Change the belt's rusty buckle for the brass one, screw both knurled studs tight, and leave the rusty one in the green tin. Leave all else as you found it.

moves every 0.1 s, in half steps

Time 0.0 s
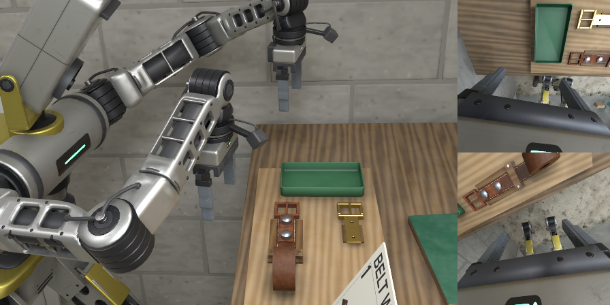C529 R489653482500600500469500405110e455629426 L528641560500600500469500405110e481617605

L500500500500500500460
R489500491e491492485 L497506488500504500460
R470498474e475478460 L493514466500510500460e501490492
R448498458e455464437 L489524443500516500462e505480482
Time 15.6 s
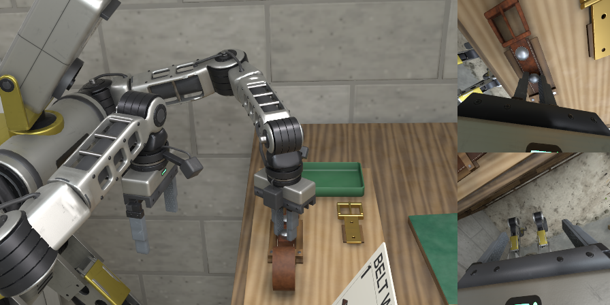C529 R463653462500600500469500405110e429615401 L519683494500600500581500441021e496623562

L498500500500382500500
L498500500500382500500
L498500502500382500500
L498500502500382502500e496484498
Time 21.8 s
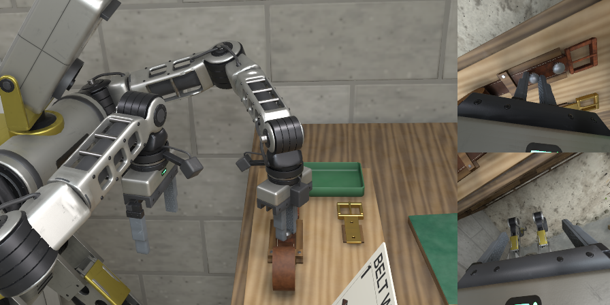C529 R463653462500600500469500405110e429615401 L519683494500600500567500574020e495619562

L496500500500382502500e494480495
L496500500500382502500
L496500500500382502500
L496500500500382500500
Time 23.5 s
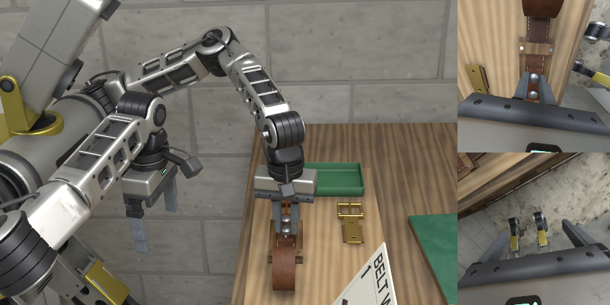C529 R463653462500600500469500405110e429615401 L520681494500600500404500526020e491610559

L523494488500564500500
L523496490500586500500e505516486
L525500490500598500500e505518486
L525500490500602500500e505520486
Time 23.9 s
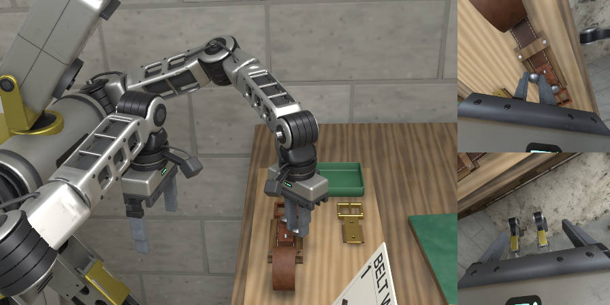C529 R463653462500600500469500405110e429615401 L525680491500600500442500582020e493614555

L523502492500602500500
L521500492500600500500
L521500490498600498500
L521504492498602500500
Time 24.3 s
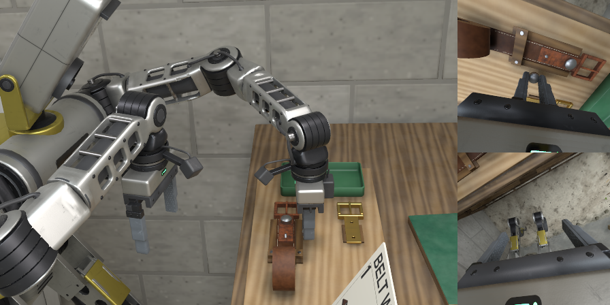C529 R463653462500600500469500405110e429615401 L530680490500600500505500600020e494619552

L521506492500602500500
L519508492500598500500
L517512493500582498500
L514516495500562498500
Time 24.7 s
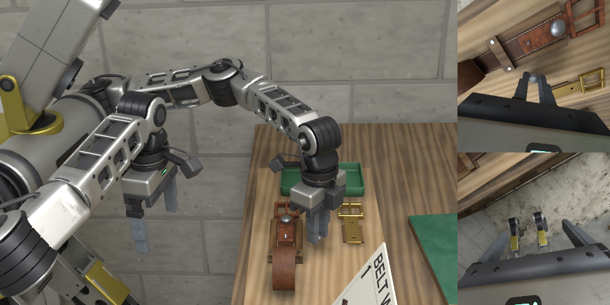C529 R463653462500600500469500405110e429615401 L534682488500600500568500573020e494624548

L510522497500536500500
L504522498
L502516500
L500506500500500500514
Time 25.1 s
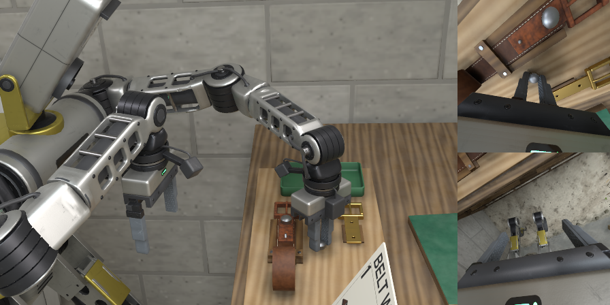C529 R463653462500600500469500405110e429615401 L535686488500600500579500561020e494626547

hold
hold
hold
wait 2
L502482500500504500500
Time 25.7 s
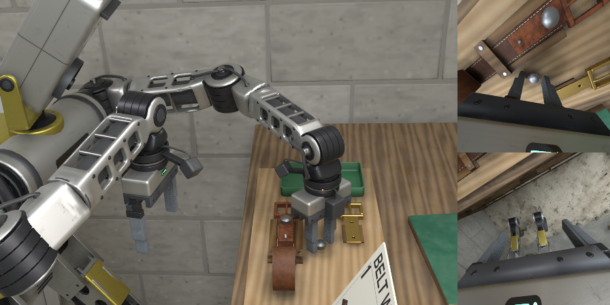C529 R463653462500600500469500405110e429615401 L535686488499600500579500561034e494626547

L502466498500514500500
L498466500500546500500
L494474504500576500496
L491480513500592500500
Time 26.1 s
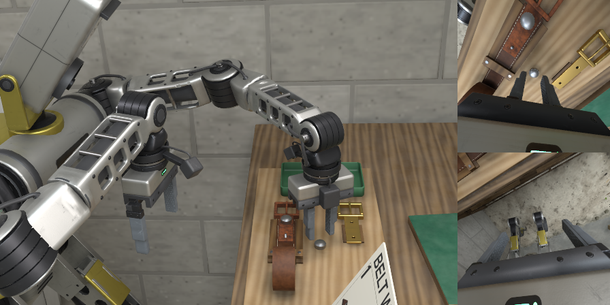C529 R463653462500600500469500405110e429615401 L535679488500600500597500524030e494624547

L488486519500598500500
L486492521500600500500
L484496521500600500500e503492536
L482498522500602500500
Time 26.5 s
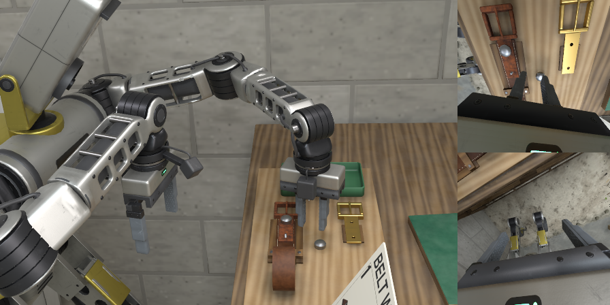C529 R463653462500600500469500405110e429615401 L531677493500600500587500451030e495622555

L482500522500602500500
L484500521500600502500
L482500524500600502500
L484500523500600500500
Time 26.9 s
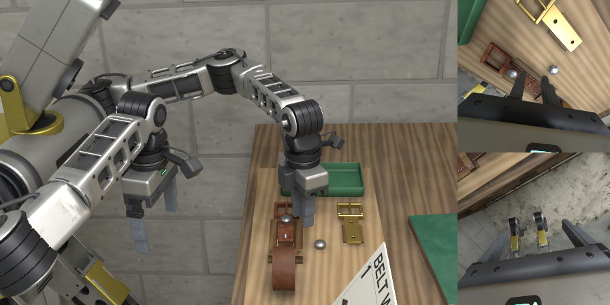C529 R463653462500600500469500405110e429615401 L527677498500600500529500404030e496623562

L484502521500600500500
L484502519500600500500
L484500519500600500500e500500524
L484498521502600500500e498498524
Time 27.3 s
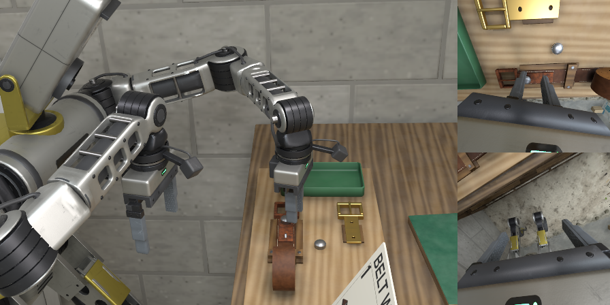C529 R463653462500600500469500405110e429615401 L524677502500600500455500411030e496624568

L484498519502594500500e498500524
L484500519500566500500
L484502519500536502500
L491502511500516502500
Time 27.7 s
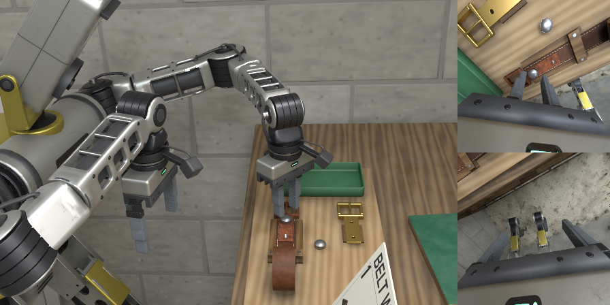C529 R463653462500600500469500405110e429615401 L520677506500600500422500437030e495625574

R500500500 L496500504
hold
L500500500
hold
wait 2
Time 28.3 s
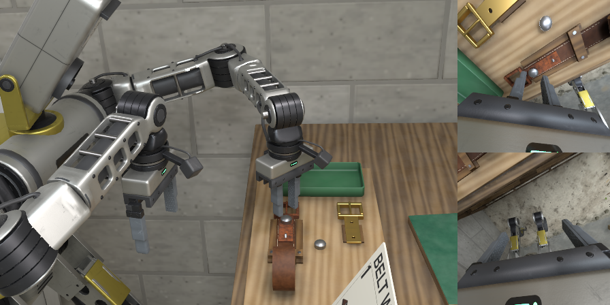C529 R463653462500600500469500405110e429615401 L520677507500600500422500438030e495625574

L500516500
L500530500
L500528500
L500518500
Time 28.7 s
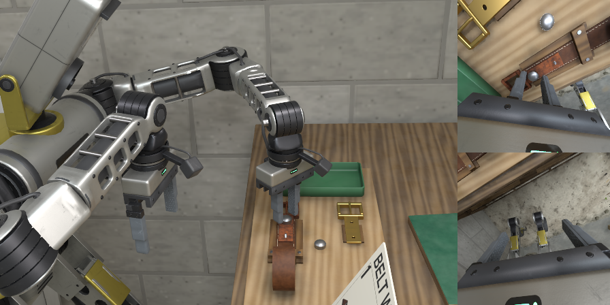C529 R463653462500600500469500405110e429615401 L520682507500600500422500438030e496627574

L500510500
L500504500500500500470
hold
hold
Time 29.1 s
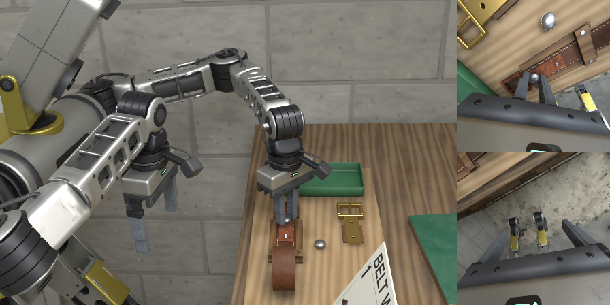C529 R463653462500600500469500405110e429615401 L520683507500600500422500438020e496627575

hold
L500500498500492500500
L500500500500452500500
L500500500500406500500
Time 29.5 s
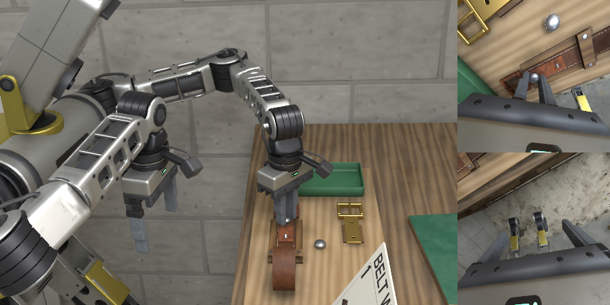C529 R463653462500600500469500405110e429615401 L520683507500600500426500433020e496627574

L500500500500386500500
L500500500500384500500e498486498
L498500500500380500500
L498500500500382500500
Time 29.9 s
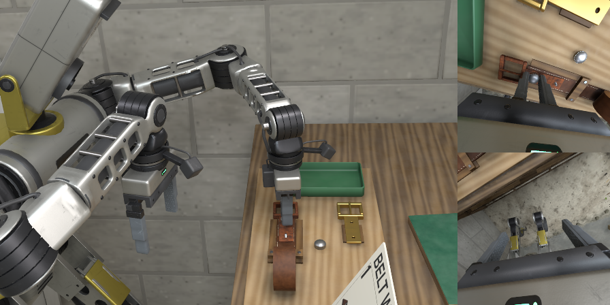C529 R463653462500600500469500405110e429615401 L521683507500600500512500401020e495625574

L498500500500382500500
L498500500500382500500
L498500498498382500500e498490500
L498500498498384500500
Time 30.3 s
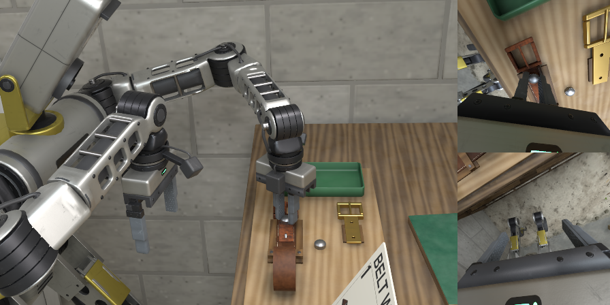C529 R463653462500600500469500405110e429615401 L521683507500600500584500446020e495623574

L500500498498382500500
L500502498500382500500e496484498
L500502500500384500500
L502502500500384500500
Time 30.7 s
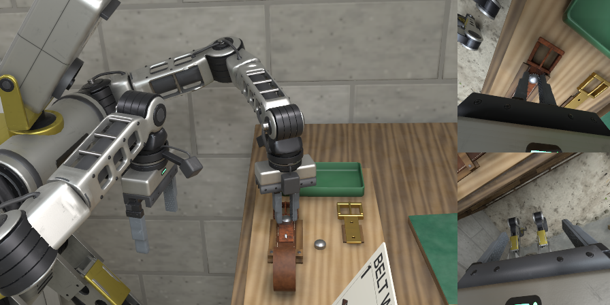C529 R463653462500600500469500405110e429615401 L520683507500600500595500530020e495621574

L502502500500382500500
L502502502500382500500
L502502502500382500500
L502502502500382500500e494482500
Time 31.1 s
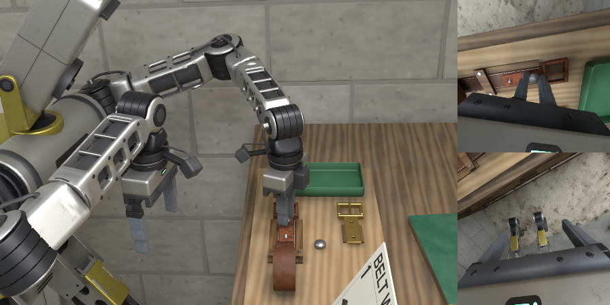C529 R463653462500600500469500405110e429615401 L520683507500600500537500593020e494619573

L502502502500382500500
L502502502500382500500
L502502502500382500500
L502502502500392500500
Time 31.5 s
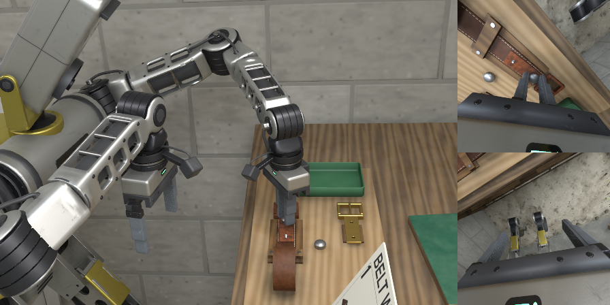C529 R463653462500600500469500405110e429615401 L520683506500600500451500587020e493615572

L502502502500432500500
hold
L502502502500496500500
hold
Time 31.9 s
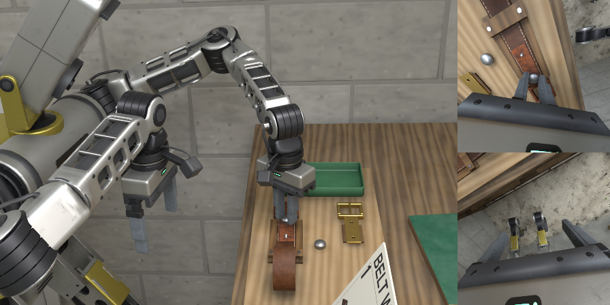C529 R463653462500600500469500405110e429615401 L520683506500600500427500569020e493614572

L502502502500500500515
L502502502500500500510
hold
hold
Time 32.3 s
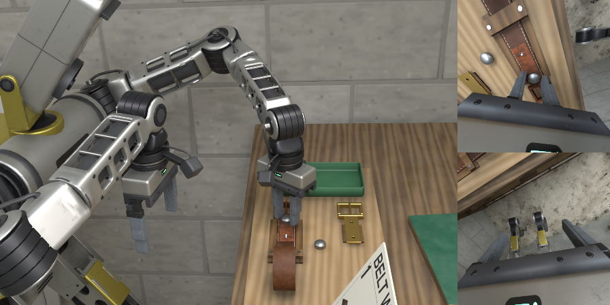C529 R463653462500600500469500405110e429615401 L521683507500600500427500568030e493614572

L500498500500510500500
L500496500500550500500
L500494502500594500500e500504506
L500496500500616500500
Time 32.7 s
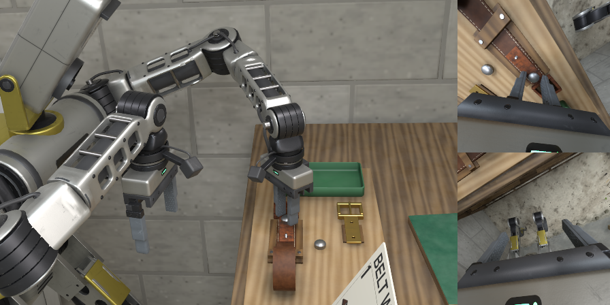C529 R463653462500600500469500405110e429615401 L521682507500600500456500590030e493615573

L498498500500618498500
L500500500500618500500
L500500500500618500500
L500500500500618500500
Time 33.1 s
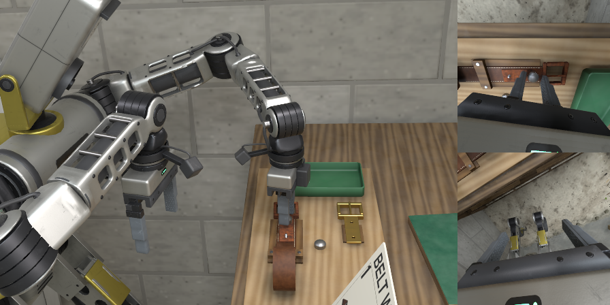C529 R463653462500600500469500405110e429615401 L521682507500600500543500590030e494619573

L500500500500620500500e502508502
L500500500500618500500
L500500498500618500500
L500500500500618500500
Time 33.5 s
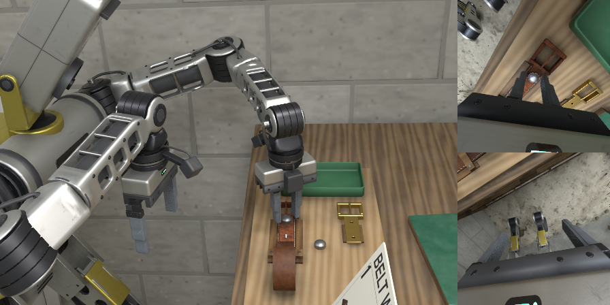C529 R463653462500600500469500405110e429615401 L521682507500600500597500523030e495621574

L500500500500618500500
L500500500500618500500
L500500498500618500500e500506502
L500500500500618500500
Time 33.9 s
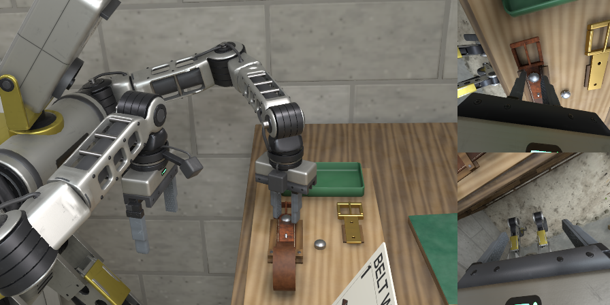C529 R463653462500600500469500405110e429615401 L521682507500600500586500449030e495624574

L500500500500620500500
L500500500500620500500
L500500500500618500500
L500500500500618500500e500504502
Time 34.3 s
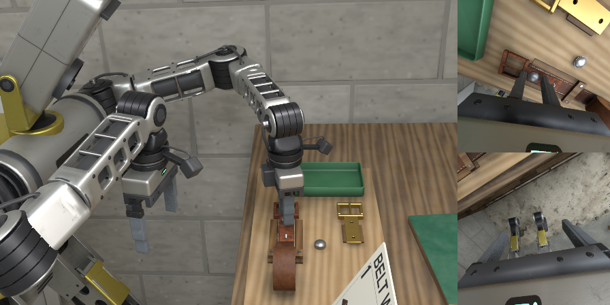C529 R463653462500600500469500405110e429615401 L521682507500600500502500400030e496626575

L500502500500618500500
L500504500500618500500
L500508500500610500470
L500506500500568500500
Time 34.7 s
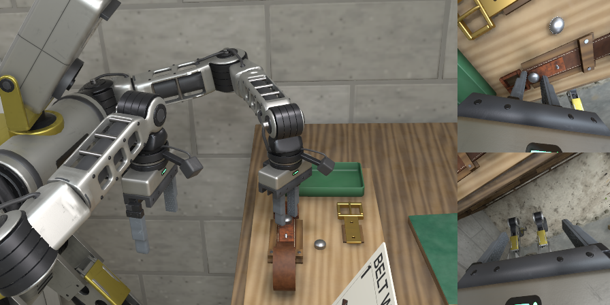C529 R463653462500600500469500405110e429615401 L521683507500600500425500434021e496628575

L500502500502524500500
hold
L500502500500492500500
L500502500500450500500
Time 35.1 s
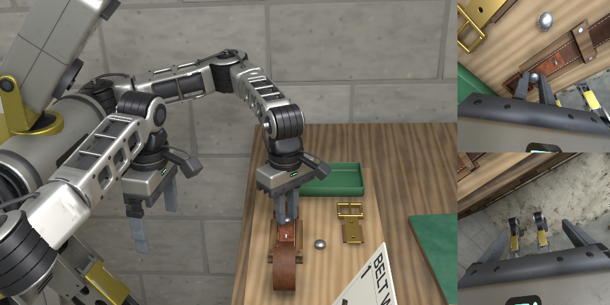C529 R463653462500600500469500405110e429615401 L521683507500600500419500441020e496628574

L500502500500406500500e498488500
L500502500500386500500
L500502500500382500500
L500502500500382500500
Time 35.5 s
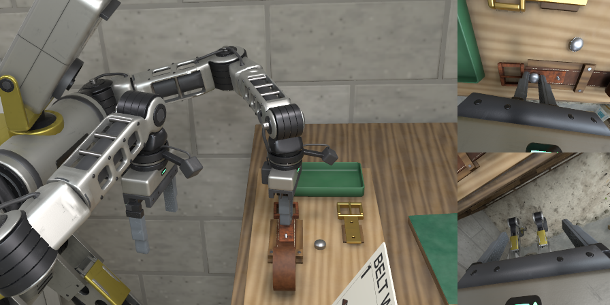C529 R463653462500600500469500405110e429615401 L521683507500600500485500401020e496626574

L500502502500380500500
L500502502500380500500e498488500
L500502500500382500500
L500502500500382500500
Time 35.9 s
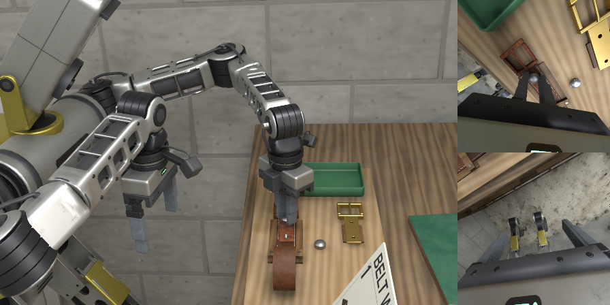C529 R463653462500600500469500405110e429615401 L521683507500600500568500427020e495624574

L500502502500382500500
L500502502500382500500
L500502502500382500500e498488498
L500502500500382500500
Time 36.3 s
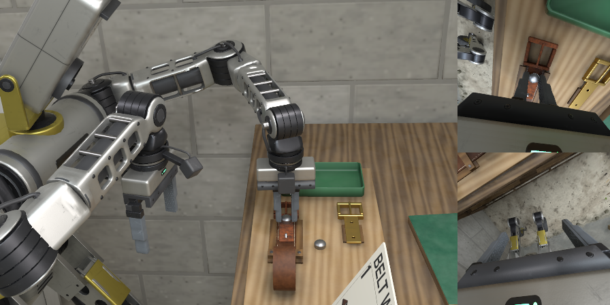C529 R463653462500600500469500405110e429615401 L521683507500600500600500506020e495622574

L500502500500380500500
L500500500500380500500e496484498
L500500500500382500500
L498502500500382500500
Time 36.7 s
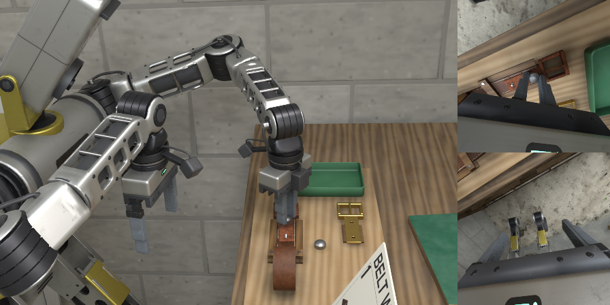C529 R463653462500600500469500405110e429615401 L521683507500600500557500582020e494619574

L498502500500382500500
L498502500500382500500
L500502500500382500500e496482494
L500502500500382502500
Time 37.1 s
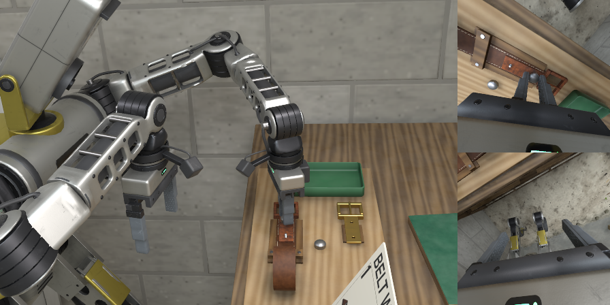C529 R463653462500600500469500405110e429615401 L520683507500600500483500599020e493616573

L500502500500390500500
L500502500500430500500
hold
L500502500500496500500
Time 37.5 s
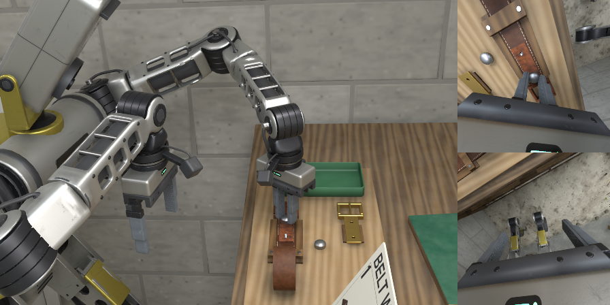C529 R463653462500600500469500405110e429615401 L520683507500600500428500569020e493614572

hold
hold
L500502500500502500514
L500502500500502500510
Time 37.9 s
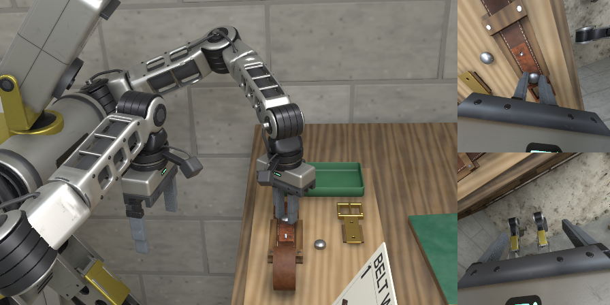C529 R463653462500600500469500405110e429615401 L520683507500600500427500568034e493614572

hold
hold
L500498498500508500500
L500496500500550500500
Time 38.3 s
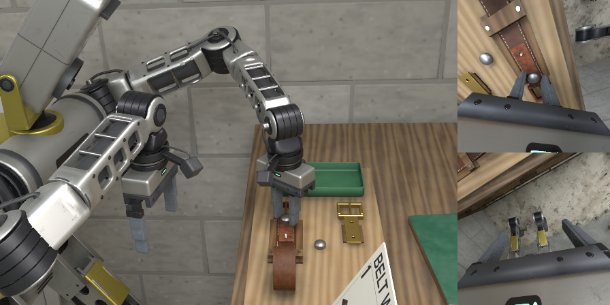C529 R463653462500600500469500405110e429615401 L520683507500600500429500570030e493615572

L500494500500594500500
L500496500500614500500
L502498498500618500500e502510502
L502500500500620500500
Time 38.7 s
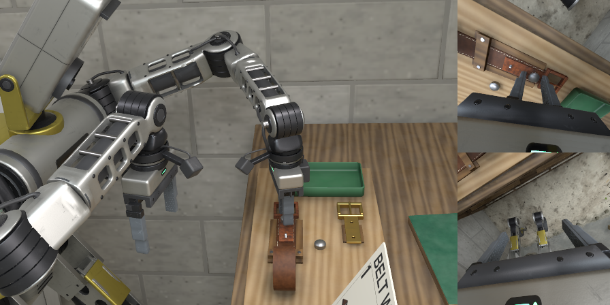C529 R463653462500600500469500405110e429615401 L521682507500600500499500600030e494617573

L500500500500618500500
L500502500500618500500
L500502500500618500500
L500500500500618500500e502508502
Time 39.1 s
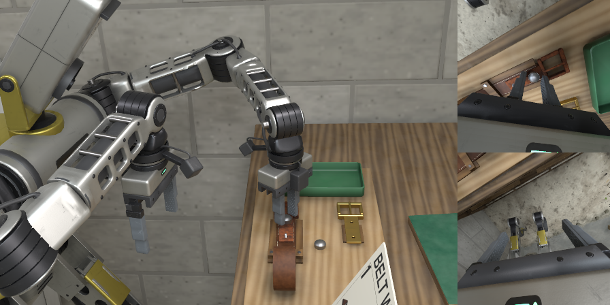C529 R463653462500600500469500405110e429615401 L521682507500600500578500563030e495621574

L500500500500618500500
L498500500500618500500
L500500500500618500500
L500500500500620500500
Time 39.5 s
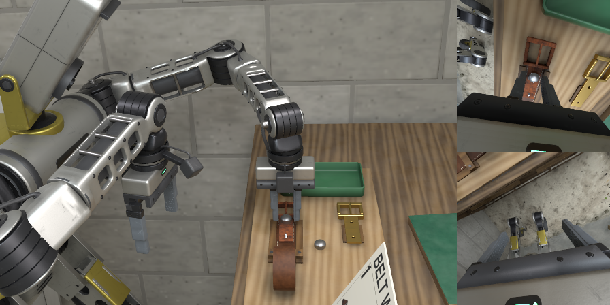C529 R463653462500600500469500405110e429615401 L521682507500600500598500479030e495623574

L500500500500618500500e502508500
L500498500500618500500
L500498500500618500500
L500500500500618500500
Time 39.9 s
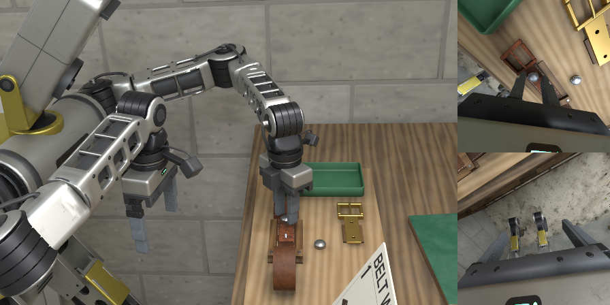C529 R463653462500600500469500405110e429615401 L520682507500600500545500411030e495625575

L500502500500618500500e502506498
L500502500500618500500
L500502500500618500500
L500504500500618500500
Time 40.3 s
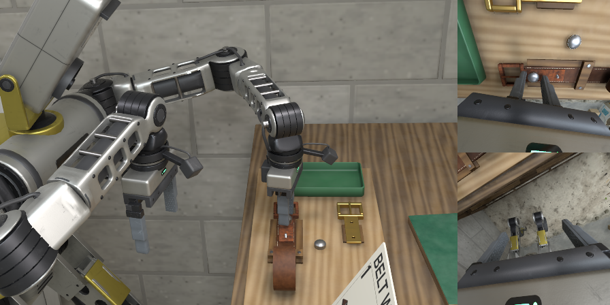C529 R463653462500600500469500405110e429615401 L520682507500600500459500409030e496627575

L500506500500610500470
L500506500500570500500e500500500
hold
hold
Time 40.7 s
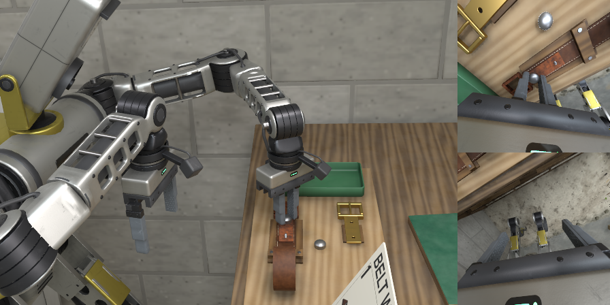C529 R463653462500600500469500405110e429615401 L520683507500600500419500442021e496628575

L500502500502492500500
L500502500502450500500
L500502500500404500500
L500502500500384500500
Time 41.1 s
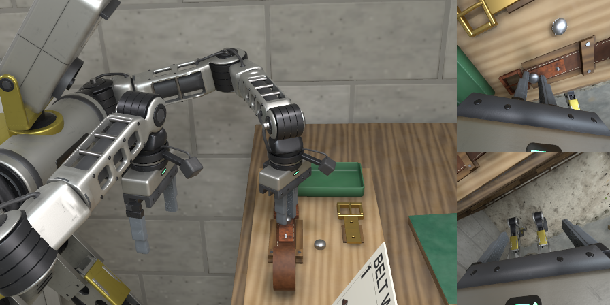C529 R463653462500600500469500405110e429615401 L521683507500600500444500417021e496627574

L500502500500382500500
L500502500500380500500e498488500
L500502500500380500500
L500502500500380500500
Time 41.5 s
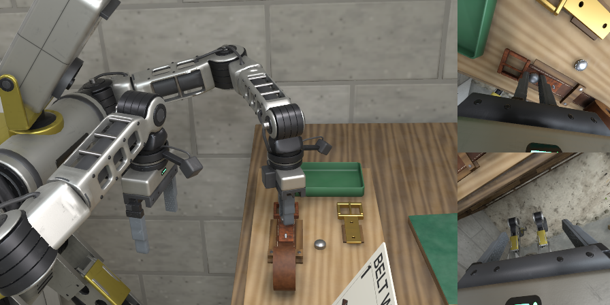C529 R463653462500600500469500405110e429615401 L521683507500600500519500402021e496625574

L500502500500382500500
L500502500500382500500
L500502500500382500500e498486496
L500502500500382500500
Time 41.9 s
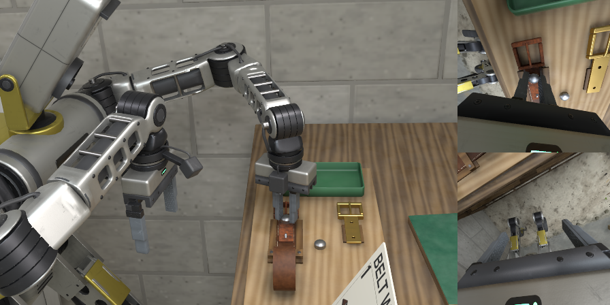C529 R463653462500600500469500405110e429615401 L521683507500600500588500453021e495623574

L500502498500382500500
L500502498500380500500
L500502498500380500500
L500500498500382500500e498488496
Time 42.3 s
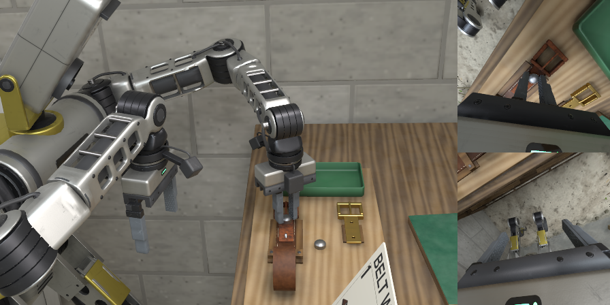C529 R463653462500600500469500405110e429615401 L520683507500600500587500550021e495622574

L500500498500382500500
L500500498500382500500
L500502500500382500500e496482496
L502500500500382500500
